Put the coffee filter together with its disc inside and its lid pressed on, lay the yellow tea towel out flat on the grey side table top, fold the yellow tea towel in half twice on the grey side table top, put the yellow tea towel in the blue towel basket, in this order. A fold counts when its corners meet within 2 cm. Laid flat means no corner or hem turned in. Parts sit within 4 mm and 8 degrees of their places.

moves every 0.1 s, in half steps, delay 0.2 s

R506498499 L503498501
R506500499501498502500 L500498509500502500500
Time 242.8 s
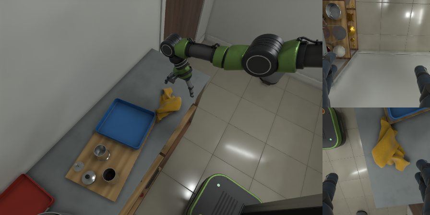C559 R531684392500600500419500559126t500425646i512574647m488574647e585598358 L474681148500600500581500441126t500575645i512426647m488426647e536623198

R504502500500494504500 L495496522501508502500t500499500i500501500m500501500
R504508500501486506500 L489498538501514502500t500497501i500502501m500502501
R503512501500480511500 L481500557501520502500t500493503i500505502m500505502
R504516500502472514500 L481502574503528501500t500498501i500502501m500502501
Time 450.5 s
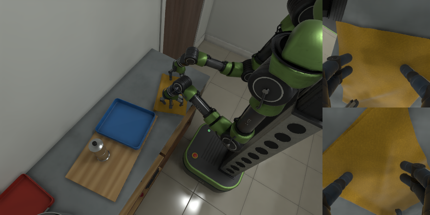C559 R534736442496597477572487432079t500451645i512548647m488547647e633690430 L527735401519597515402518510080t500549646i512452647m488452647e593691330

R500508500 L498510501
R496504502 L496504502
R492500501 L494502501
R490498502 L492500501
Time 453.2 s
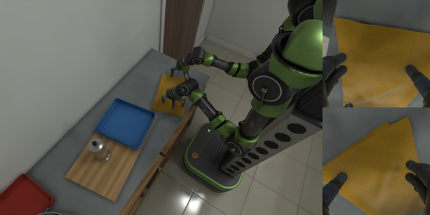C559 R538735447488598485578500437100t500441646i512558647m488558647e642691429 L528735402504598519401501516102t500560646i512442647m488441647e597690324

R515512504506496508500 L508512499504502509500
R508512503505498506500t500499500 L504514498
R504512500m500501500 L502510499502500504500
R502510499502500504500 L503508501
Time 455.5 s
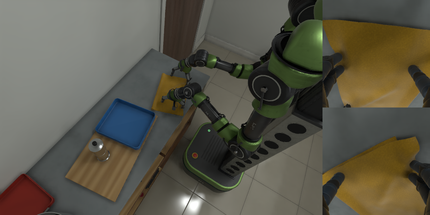C559 R539739450481598489580508440108t500437646i512562646m488562647e648691428 L527739403497598521402493518109t500564646i512438646m488438647e599689320

R502496499500500500500i500499501 L500498500
R502492499499500498500 L500494500500500500500
R500484500498500495500i500500501 L501486502498500496500
R499478498496500491500t500502500i500498500m500497500 L503480501499500492500t500497499i500503500m500502499
R501478493493502490500t500504501i500497501 L505478498497500488500t500496500i500502500m500502500
R504480485492506488500t500503500i500498500 L510482493495498485500t500498500
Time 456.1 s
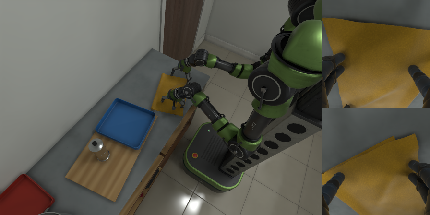C559 R539738450482598488580507440108t500437646i512561647m488562647e647691428 L527738403497598521402494518107t500564646i512441647m488438647e599690321

R510488474490510487500t500504500i500496500m500496500 L520488487494494481500t500495500i500503499m500505500
R513494466489514485500t500507499i500493499m500492499 L527492481494490476500t500491500i500508500m500509500
R516502462488516483500t500510500i500490500m500489500 L530496480494490476500t500489500i500504500m500511500
R513506466489514485500t500507500i500496500m500495500 L530498480495490478500t500495500i500505500m500504500
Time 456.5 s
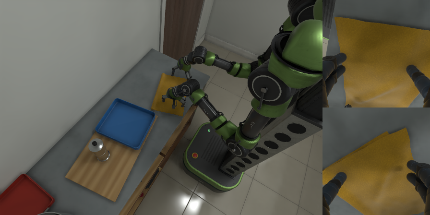C559 R540734448488598484578499438101t500441646i512558647m488559647e644691429 L529735402506598519401502517101t500560646i512444647m488441647e597690323

R511510475491510491500t500502500i500498500m500497500 L524504485495494485500t500496500i500504500m500505500
R506512489t500505500i500497500m500496500 L513510490498496490500t500495500i500504500
R505516496t500515499i500489500m500488500 L506516495t500498500i500502500
R500518500t500502500i500499500m500498500 L504518498t500495500i500504500m500504500
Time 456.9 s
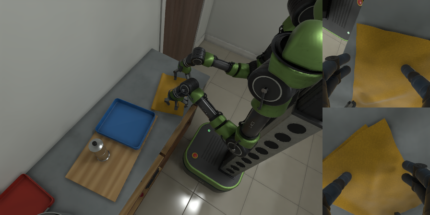C559 R542735442495598479573489432085t500449646i512551647m488551647e642691429 L534735399517597516402515511084t500551646i512450647m488449647e597690324

R500516500t500497500i500501500 L502514499t500501500i500501500m500501500
R500510500 L502510499m500499500
R505504498 L504504498i500499500
R514500496499502498500t500498500 L505502498500502500500m500499500
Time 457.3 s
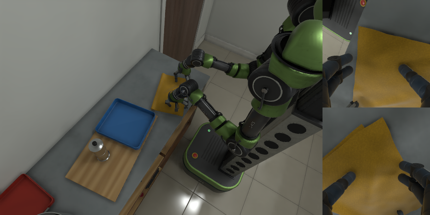C559 R542738442496597478572488432075t500454646i512547647m488545647e642691429 L534738398519597516402517510076t500547646i512453647m488453647e598690323

R522500495t500498500m500501500 L509502496500504500500t500502500
R526500495499504498500 L511502495500506500500
R530500493t500499500 L513502494500506500500
R532498492500504500500 L515502493500506500500
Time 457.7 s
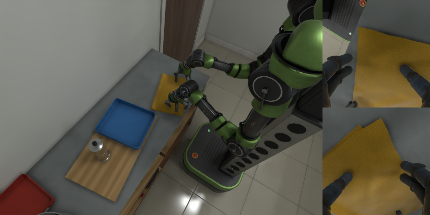C559 R544738441496597478571487431080t500451645i512548647m488547646e643691429 L535738398519597516402517511079t500549645i512453647m488452647e598690323

R535500491499504498500 L516502493500506500500
R536498488499504498500 L516502493500506500500
R538500487499504498500t500501500 L517502494500506500500t500499500
R537500485500504500500 L515502495500506500500
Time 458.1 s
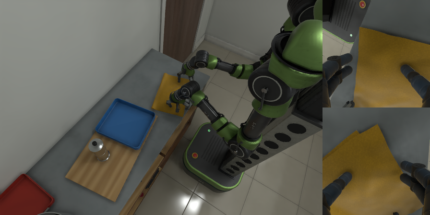C559 R549738440495597478570487430081t500450645i512548647m488548647e649691428 L537738397518597515402516515081t500550645i512453647m488452647e599690321

R535500486500504500500 L517502494500508500500
R537498485500504500500 L517502494502508499500t500499500
R537498485499504498500 L518502496502508499500t500498500
R537498485499504498500t500501500 L516502497500506500500
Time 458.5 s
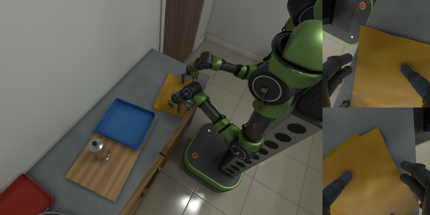C559 R555739438495597478568487428080t500450645i512548647m488548647e655691427 L539738396518597515403515518080t500550645i512453647m488452647e601689319

R534500487499504498500 L516502497500506500500
R531500491 L516502497500506500500
R529500491500504500500 L517502499500506500500
R527500492 L515500500500506500500
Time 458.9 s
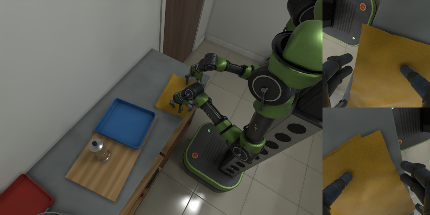C559 R561738436495597478566486426080t500451645i512548647m488548647e661690427 L541738396518597515404515522080t500549645i512453647m488452647e602689317

R525502491 L513500499500506500500t500499501
R521502493499502498500 L510500498
R515500493
hold
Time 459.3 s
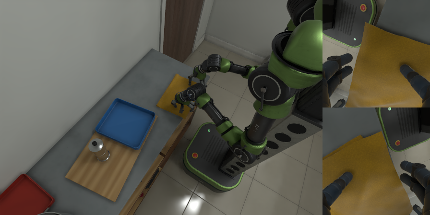C559 R565739434495597478565486425080t500451645i512548647m488548647e665689427 L544738396518597514404514526079t500549645i512453647m488452647e602688315

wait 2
R503502501
hold
R504502498
R507502497 L498502501
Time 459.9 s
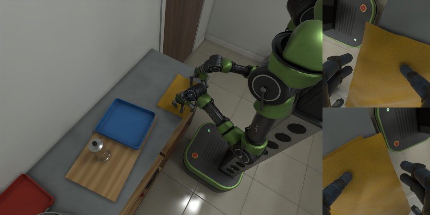C559 R567738434495597478564486425080t500451645i512548647m488548647e667689427 L544738396518597514405514526079t500549646i512453647m488452647e603688315

R508504494 Lt500500499
R512504492 L496500502
R512504492t500500501 L497500503
R510502493 L497500503
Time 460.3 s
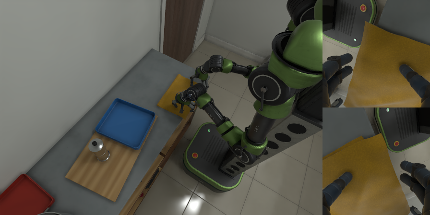C559 R568739433495597478564486425080t500450645i512548647m488548647e668689427 L544738396518597514405514526079t500548645i512453647m488452647e603688315

hold
R505504498t500502500
Rt500503500
Rt500504500 Lt500501501
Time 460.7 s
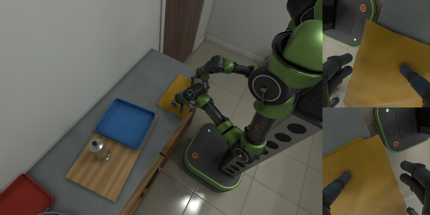C559 R569738433495597478565487425082t500449646i512548647m488548647e669689427 L543738396519597514405514526079t500548645i512453647m488452647e602688316

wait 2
Rt500503500 Lt500502500
hold
R505502496
R506502495
R508500494
R508500494
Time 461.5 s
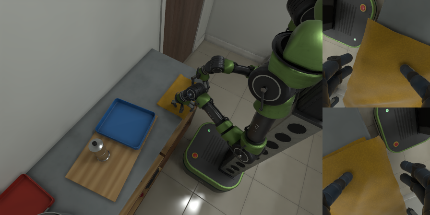C559 R570739433495597478564486425080t500451645i512548647m488548647e670689427 L543738396518597514405514526080t500549646i512453647m488452647e602688316

R506498495500500500500 L502498499
R505496496501500502500t500501501 L502496499501500502500
R502490499504502505500 L502490499503500507500
R502482499508502507500i500499500 L504482498503500512500
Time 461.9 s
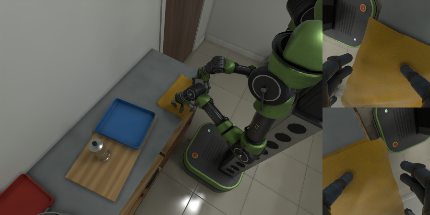C559 R571738432495597478564486425079t500452645i512548647m488548647e671688427 L543738396518597514405514526080t500550646i512453647m488452647e602688316

R502480499511502510500t500499500 L505480496505500515500t500496500i500503500m500503500
R505480498514500511500t500500499i500498499m500498500 L507482490505500520500t500498500i500502500m500502500
R511488500518498516500t500502499i500498500m500497500 L507492481508502527500t500497500i500503500m500502500
R517494503524494520500t500501500i500498500 L508498474509506531500t500491500i500507500m500507500
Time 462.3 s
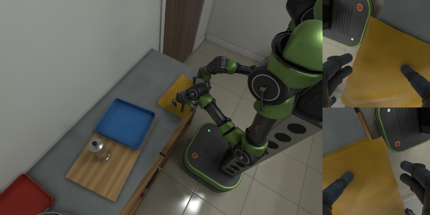C559 R571736432491598482564491424078t500453646i512548647m488548647e673688428 L544736396513598516404508527080t500550646i512453647m488452647e603687313

R520500504528492523500t500504500i500497500m500497500 L508504470509508535500t500498500i500501500m500501500
R520504506529492524500t500509500i500493500m500493500 L508504470510508537500t500493500i500506500m500506500
R519506507529492526500t500501500i500499500m500499500 L508506470510508537500t500500499i500500499m500501500
R519506507529490526500t500506500i500494500m500494500 L508506468512510536500t500498500i500502500m500503500
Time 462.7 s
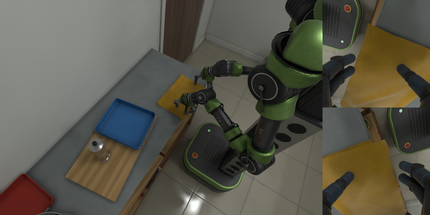C559 R573735432482598494566508425074t500454646i512545647m488545646e680685432 L544735393497598520405491529068t500543646i512458647m488457647e607683302

R519508507529490526500t500499500i500498500m500499500 L506506469510510537500
R520508506529490524500t500503500i500497500m500497500 L506506469510510537500t500497500i500503500m500503500
R519512503530492524500t500503500i500498500m500498500 L506510475510508537500t500496500
R515514500530492524500t500502500i500498500 L509516481508508538500t500498500m500502500
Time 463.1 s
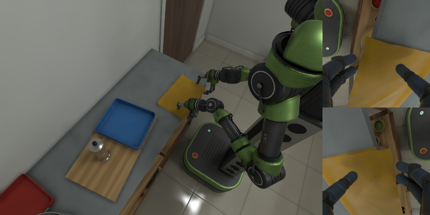C559 R576736434467594510567531432063t500460646i512540647m488540647e689681440 L545736387476594526411468532065t500542645i512459647m488459647e607677289

R512516497531492525500t500504500i500497500m500497500 L507518486508508538500t500496500i500503500m500503500
R512518497531492525500t500510498i500491499m500492499 L508518488508508538500t500490498i500508499m500509499
R513518494530492524500t500503500i500495500m500495500 L508518488510506537500t500496500i500505500m500505500
R515518495530494524500t500507499i500494500m500494500 L510518487510506537500t500492499i500506499m500506499
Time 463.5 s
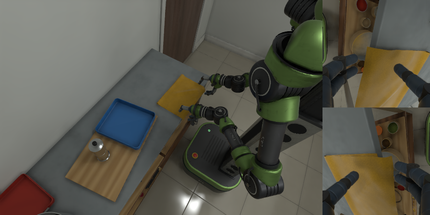C559 R578738435453585524564551443059t500462646i512538647m488538647e689678451 L546738383458585532422448534059t500538645i512462646m488462647e598673279

R515518495530494524500t500500501i500498501m500498501 L508516488510506537500t500500501i500502501m500502500
R514518496530494522500t500504500i500497500m500498500 L507516490507506536500t500497500i500502500m500503500
R509514496523494518500t500499501i500499500m500499500 L506512493507506530500t500501501i500501501m500501501
R506508495516496512500t500499500 L506508495505504520500
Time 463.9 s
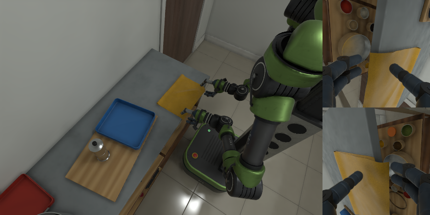C559 R581741434441572536557569456045t500469645i512531647m488532646e681679461 L547741381442572539436431534045t500530645i512469646m488469646e579672279

hold
L504502498500500504500
L502500499
hold
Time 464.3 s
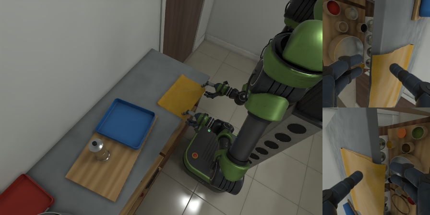C559 R582742433434562542552579467045t500469645i512530647m488531647e674680464 L547743380434562543448421533045t500531646i512469647m488469647e568674284

hold
R499502498 L496504502
R496504495 L491508504
R495506498 L489514505
